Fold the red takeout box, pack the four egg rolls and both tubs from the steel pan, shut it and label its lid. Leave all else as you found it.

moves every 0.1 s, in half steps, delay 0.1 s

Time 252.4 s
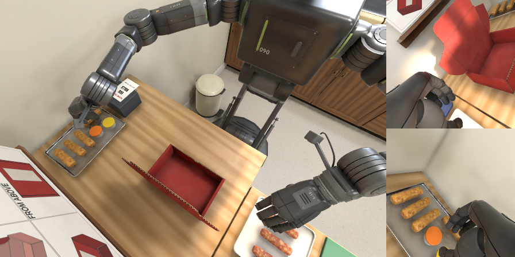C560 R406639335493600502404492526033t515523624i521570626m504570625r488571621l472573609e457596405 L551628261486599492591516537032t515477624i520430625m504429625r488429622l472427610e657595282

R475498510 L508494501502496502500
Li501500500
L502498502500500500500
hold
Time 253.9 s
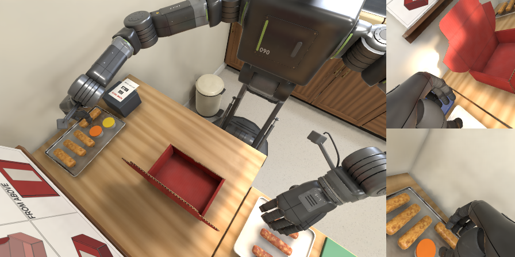C560 R400639337491599503406490534033t515523624i521570626m504570625r488571621l472573609e457596402 L552627260486599494590516541032t515477624i521430625m504429625r488429622l472427610e659594283

R496498523500504500500 L487498506 B500500508
R495498527500504500500 L483498507500504500500 B500500509
R493498530500504500500 L481498505500504500500 B500500511
R492498534500506500500 L479498506500504500500 B500500512
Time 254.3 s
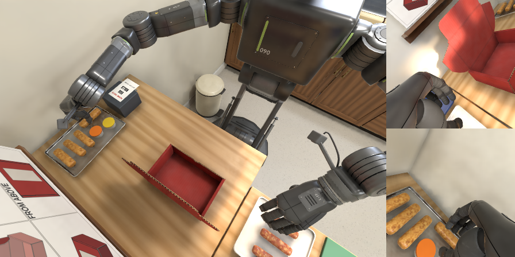C560 R399639338491599503406490534033t515523624i521570626m504570625r488571621l472573609e456596402 L552627261486599494590516541032t515477624i521430625m504429625r488429622l472427610e659595284

R492498536500506500500 L475498508500506500500 B500500514
R489498541500506500500e493492532 L473498509498506500500 B500500514
R489496544500506500500 L471498509498506500500e476494490 B500500516
R488496549500508500500 L469498509500508500500e470496489 B500500517
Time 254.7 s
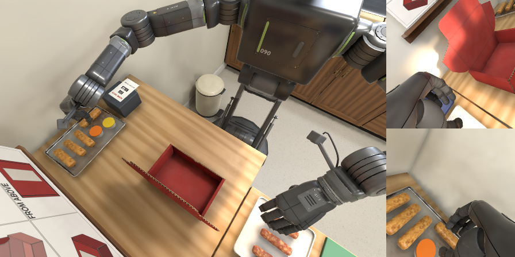C560 R399639338491599503406490534033t515523624i521570626m504570625r488571621l472573609e455595403 L552627261486599493590516541032t515477624i521430625m504429625r488429622l472427610e658596285

R488498551500508500500 L467496510500508502500 B500500518
R487498553500508500500 L465498510500508502500 B500500519
R487496555500508500500 L464498512500508500500 B500500520
R486496557500508500500 L462498513500508500500 B500500521
